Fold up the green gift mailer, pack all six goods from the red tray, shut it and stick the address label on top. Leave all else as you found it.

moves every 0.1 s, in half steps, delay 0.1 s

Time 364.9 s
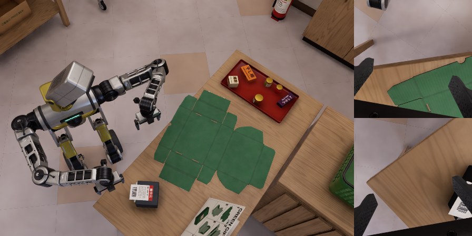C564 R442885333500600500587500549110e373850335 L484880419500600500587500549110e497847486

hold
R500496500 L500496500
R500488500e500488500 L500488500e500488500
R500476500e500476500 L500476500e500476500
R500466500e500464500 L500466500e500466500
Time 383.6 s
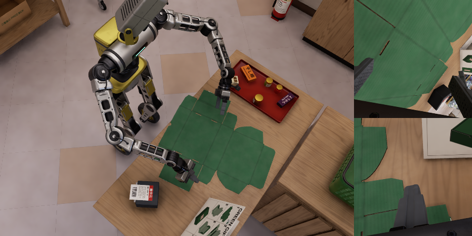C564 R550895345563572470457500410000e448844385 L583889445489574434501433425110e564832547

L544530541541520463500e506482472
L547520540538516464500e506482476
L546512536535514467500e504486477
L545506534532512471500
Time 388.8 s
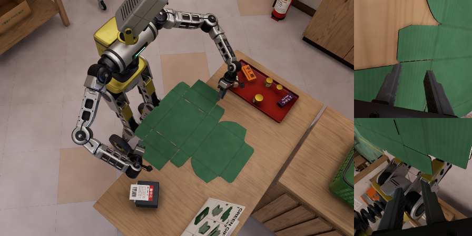C564 R471889395507549587462582457025e409841383 L586896469474585454440448439034e563830554

R454502537538534466504 L499482492476494509515
R462516536529542465500 L499484492475492507500
R472530534521548466503 L498484490475492507516
R486544531513552467500 L500482489476490505500
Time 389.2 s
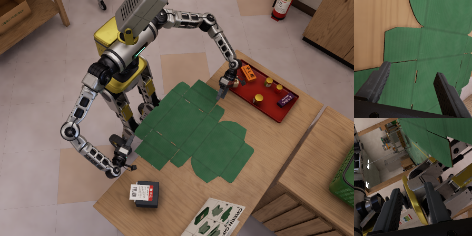C564 R461890402538517591478597491033e394839388 L585893468470573439447434447064e561833558

R500554528506550470504 L503482490477488502515
R507564529500536478500 L505482490477486502500
R509568529500520489504 L506484489477486500515
R510568531500508496500 L506484487478484500500
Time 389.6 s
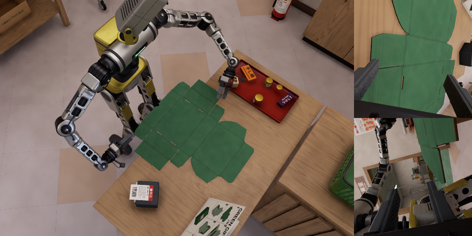C564 R460901409568501573498600500040e387845396 L586889465474560425453424456095e559835562

R508562531 L505486490482484498500
R504538522 L502492495489488498500
hold
hold
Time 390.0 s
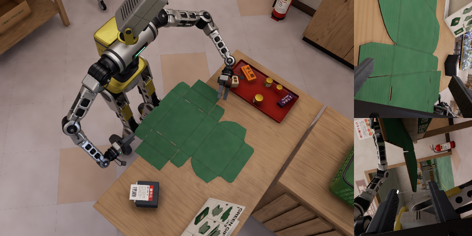C564 R462913414571499570501600501044e391855402 L587886463483550415456419461110e556838566

hold
R519500516500500500495
R539500534500500500472
R549498543
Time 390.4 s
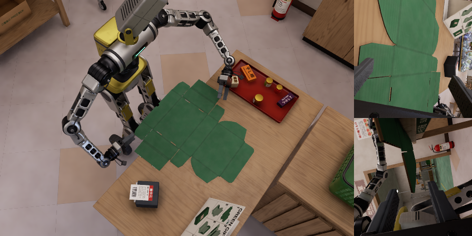C564 R463914416571500570500600500039e391855402 L587886463484550415456419461110e556838567

R543498539
R526500524
R509500507500500500484
hold
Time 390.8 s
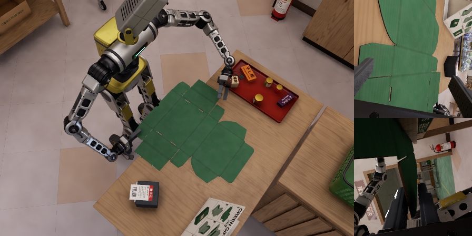C564 R472913424571499571500600501016e392858404 L587886463483550415456419461110e556838567

R499502498498500501500 L500502500
R500508500494500496500 L501512497
R500514500489500489500 L503524497
R500518500489500487500 L506530498
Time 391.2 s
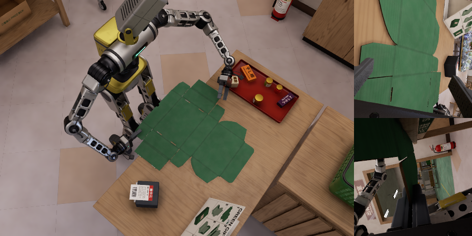C564 R472914424571499571502600499002e392858404 L587887463483550415456419461110e556838566

R500518500489500487500 L504530499
R500520500487500488500 L504528499
R500520500488500490500 L500526496
R500514500493500494500 L492514484
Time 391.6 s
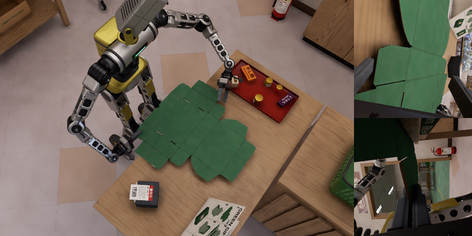C564 R472917424571496571514599491002e395862406 L588893463483550415456419461110e556842564

L482502475500500500460
L483494477e506492493
L491494486500500500460
L497496497
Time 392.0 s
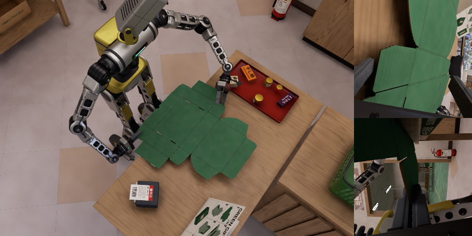C564 R472918424570495571518598489002e396863407 L585895459483550415456419461110e556842561

hold
L499498498500500500460
L499500498500500500467
hold
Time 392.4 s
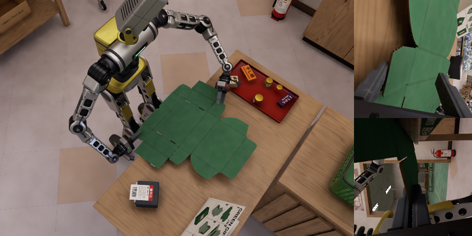C564 R472918423571496571518598489002e396863407 L585894458483550415456419461055e557842561

L499500498500500500470
hold
hold
hold
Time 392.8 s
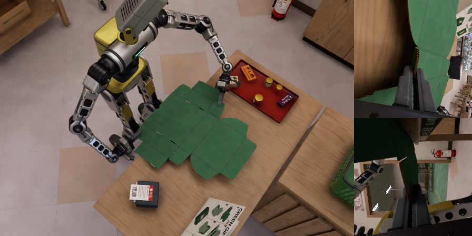C564 R472918424571495570517598489002e396863407 L585894458483550415456419461004e557842561

L497500499504498499500
L493492492518496487500
L485484484535494474500
L482480481542494469500
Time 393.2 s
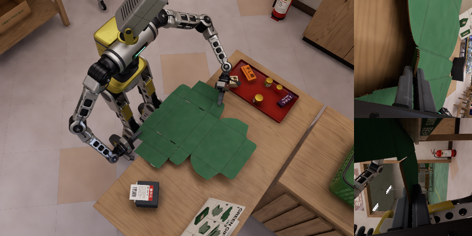C564 R472918423571495571518598489002e396863407 L584894458486555418454423456004e558838562

L481482484540494470500
L480484482540494470500
L479486480544492468500
L481488477547490465500
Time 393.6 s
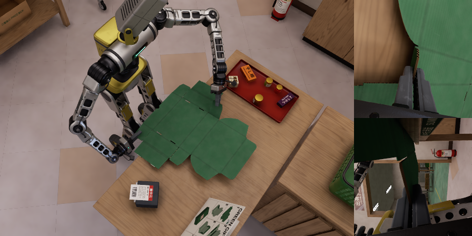C564 R472918423571495571518598489002e396863407 L580890454505578438441452435004e565821555

R501506502497500503500 L480492476546490463500
L481494473546492463500
L480496471547492465500
L483500472548490464500
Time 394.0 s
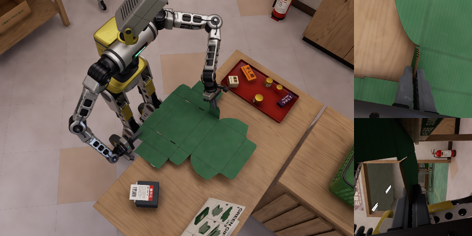C564 R472918424571495571518598488002e396863407 L576887449530590467439492421004e567816535

L481506473548490464500
L486506480536494471540
L492504490518496487500
L500500500505498496500
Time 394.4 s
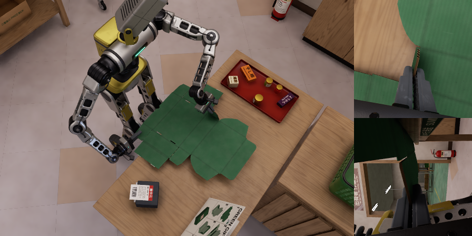C564 R472918424571495570518598488002e396863407 L572888443553585498446531422013e562815510

L500500500
L497486514500502500527
L489460538
L481456563492504514528
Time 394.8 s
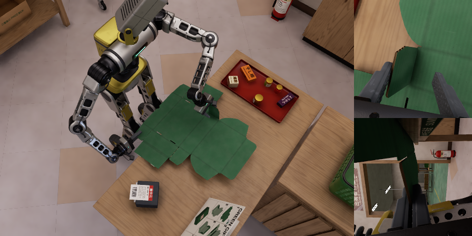C564 R472918424571496570518598488002e396863407 L572887444554584500447534422071e561814509

L467478577482510532500
L457504583474514544511
L451520583472516549500e510514661
L448528582470516550500e492514657
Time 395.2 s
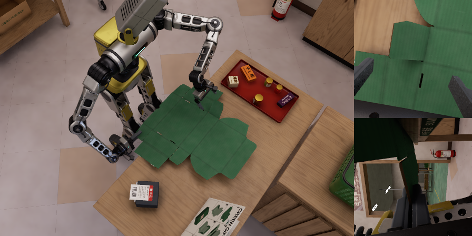C564 R472918424571496570518598488002e396863407 L566882460537592487437514423110e567811533

L447526580470518550500e473518654
L447522580472518549500
L447520578472516549500
L448520576472516549500
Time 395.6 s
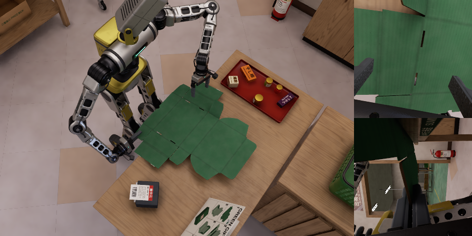C564 R472918424571496570518598488002e396863407 L554887477500593464430474433110e562814565

L452518576471516548500
L454522575471516548500
L454530569471516548500
L456542560475514540500
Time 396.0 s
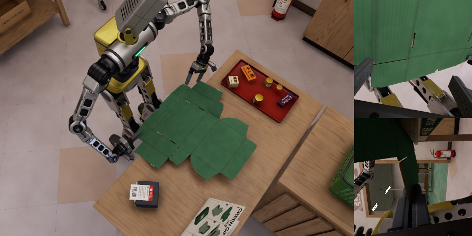C564 R472918424571496570518598488002e396863407 L543891493464577448439438450110e550817586

L463560549482510526500
L473568536491506514500
L487562518
L491546499
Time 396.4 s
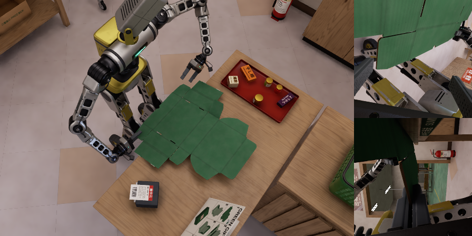C564 R472918424571496570518598488002e396863407 L536903504445559441452420464110e549822587

L481520477
L475500469502500499460
L483494477
L491496488500500500460
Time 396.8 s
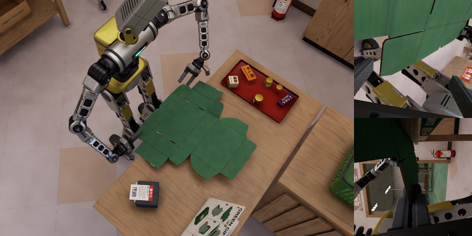C564 R472918424571496570518598488002e396863407 L532908501445559442452420464101e551825583

L496496495500500500466
hold
hold
L500500500500500500470
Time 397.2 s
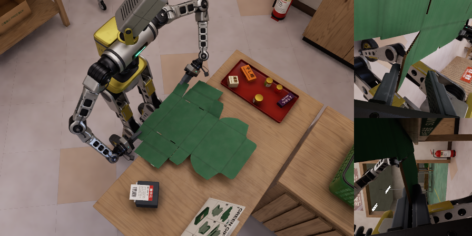C564 R472918424571496570518598488002e396863407 L531908500445560442452420464038e551825583

hold
hold
hold
L499498498505500496500
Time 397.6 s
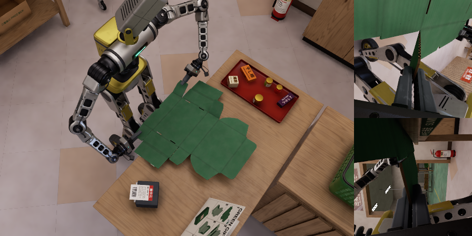C564 R472918424571496570518598488002e396863407 L531908500445560442452420464005e551825583

L494492496517496487500
L488486492528492478500e510468494
L487484488531492475500e518466485
L486486486530492478500
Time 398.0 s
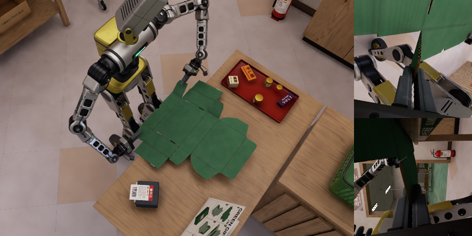C564 R472918424571496571518598488002e396863407 L529906499452571448446429454005e552821583

L485488489530492478500
L485488489534490476500e521506464
L483488483537488473500e527522447
L483490477540488470500e540524410
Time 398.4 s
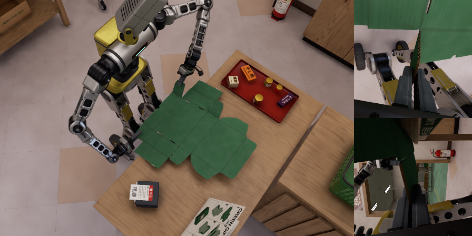C564 R472918424571496571518598488002e395863407 L526903496468588464439452437005e556818577

L483490472543488466500
R500504500 L483492472544486464500
L482496470546486463500
L482500470546486463500
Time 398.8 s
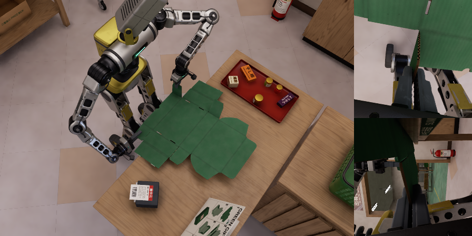C564 R472918424571496571518598488002e396863407 L522901491493599492438489423005e565823552

L482504469547486465500e477512318
L483504472540488470539e462506345
L490502485523494483500
hold
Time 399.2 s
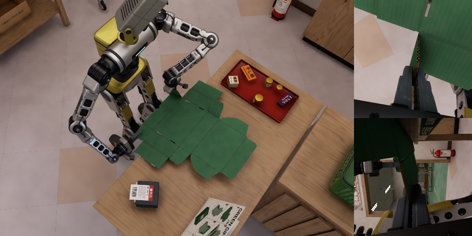C564 R472918424571496571518598488002e396863407 L518901484517595524448530420017e562827515

hold
L500500500
hold
hold
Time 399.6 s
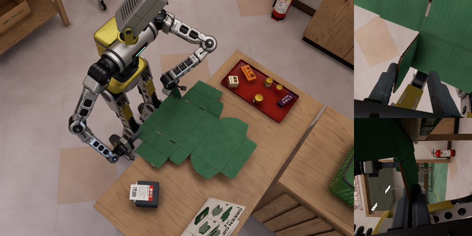C564 R472918424571496571518598488002e396863407 L518901484519594528449534421044e561827512

R498488501510500515500e487478483 L507462519498500501504
R496472501520500529500 L514428537495500504500
R498464501524500534500 L518434540487498516500
R500464500524500534500 L517458534480498525500
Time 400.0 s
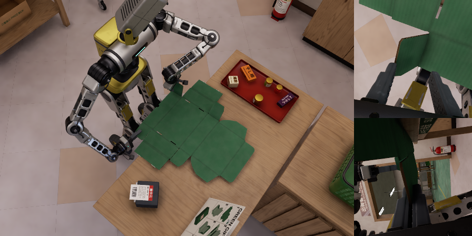C564 R472914424571499571505600497002e393859404 L520892489517595525448530420048e564822518

R503458497526500533500 L517474532476496526500
R506452493529498536500 L515482533477494524500
R509450490530498538500 L515488533479494523503
R513450489530498538500 L517490532479494523500
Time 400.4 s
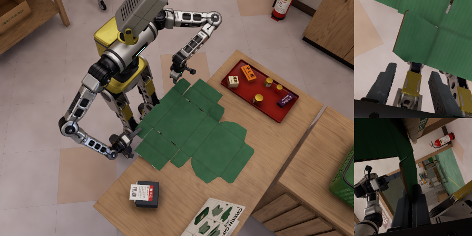C564 R473905423570504571479596516002e389850398 L523887496498600508448506415048e567817545

R515450488530500540500 L518492531478492521497
R514452486531500542500 L520492531480490521500
R517452483531500542500 L526492529479488519500
R519454482530500540500 L529494525479486519500
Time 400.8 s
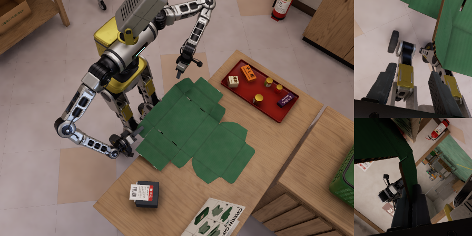C564 R476894420568508573453581535002e389840392 L527885503482598492454484413048e559815572

R521456483530500540500 L530494523479484519500
R523460483531500542500 L532492522479484519500
R527460481530500540500 L539490519477480517500
R528460478529500536500 L548488518475474518503
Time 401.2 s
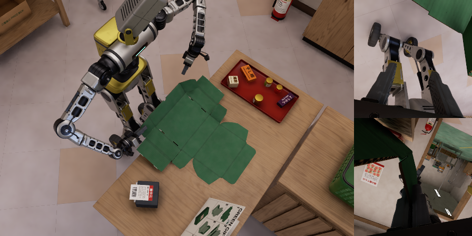C564 R481885416565512575433556549002e390833388 L534883508471592473468464412048e546813590

R530460478526500535500 L558486516475468518500
R531462475526500535500 L566484515475466518500
R535462474526500533500 L569484512476462516500
R536464471526500533500 L570486510479458512500
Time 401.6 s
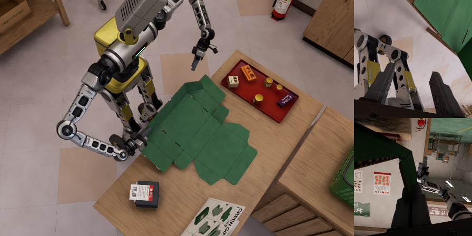C564 R487876411562513578423528557002e393832386 L547880511469580449495445416051e535811600

R536466471526500533500 L570488510485456510500
R534470472524502534500 L573488511488456509505
R531476475522502528500 L575488510490454506500e485502510
R529480480517500523500 L575488510493452503503e486502508
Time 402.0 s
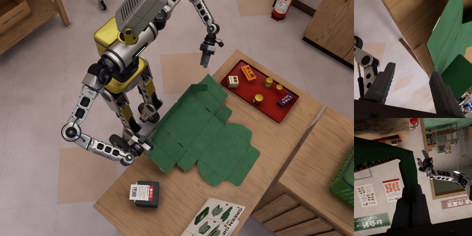C564 R495869405558514580419500559002e399834384 L562877514483572433525437427056e530811603

R526482484515500522500 L575490512498452501500e491500505
R524482484513500518500 L576494507503452497500e500498500
R524484484513500518500 L569508495507452495500e514498492
R525486482513500517500 L557518482509454496500e527500486
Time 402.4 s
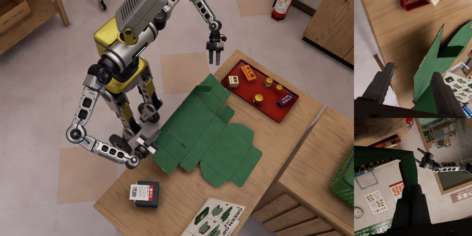C564 R500866402556513582420483558002e405836382 L579875516509571431549436441054e528811604

R521488483510500515500 L530522473511462496500
R518490487509502514500 L505522468510470494505
R517492487509502512500 L492522469509472495500
R512494491 L496514478505480496500
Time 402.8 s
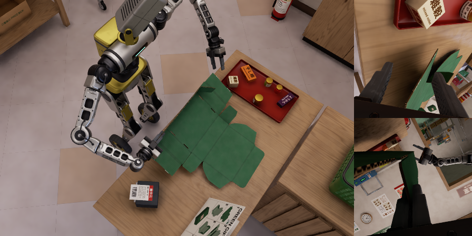C564 R505863398555513582423471556002e410837381 L584880510528576441561439450059e534811601

R505498496503500503500 L500506489502490499497
hold
hold
L501500502
hold
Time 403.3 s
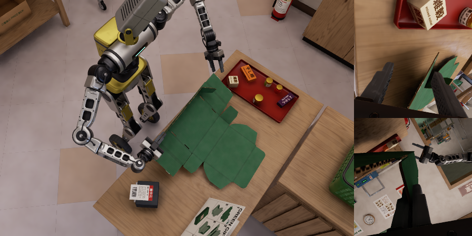C564 R506863398555513583423469556002e412837381 L583881508532576444564439454056e537812599

hold
hold
L494498472500500500503
L485496444500500500496
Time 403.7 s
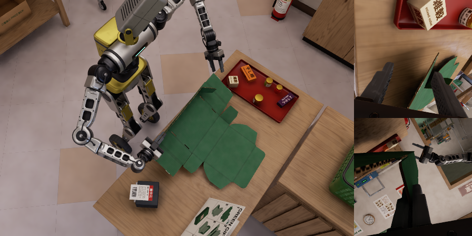C564 R506863398555513583423469556002e412837381 L584881508533576444564439454056e537812599

L474494433
L469494441
L478498466499500498506
L491500488500500500490
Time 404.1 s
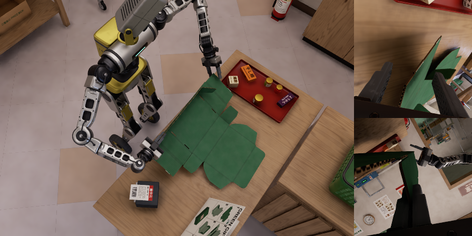C564 R506863398555513583423469556002e412837381 L578880494533576444564439454059e544814592

hold
L500498500500500500477
L500500500
hold
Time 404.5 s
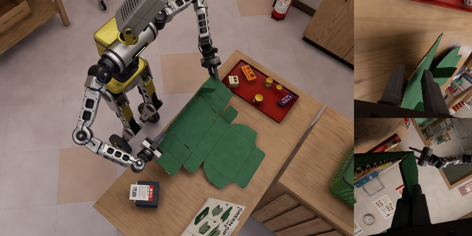C564 R506863398555513583423469556002e412837381 L578880494533576444564439454026e545814591

hold
L500500500500500500474
hold
hold
hold
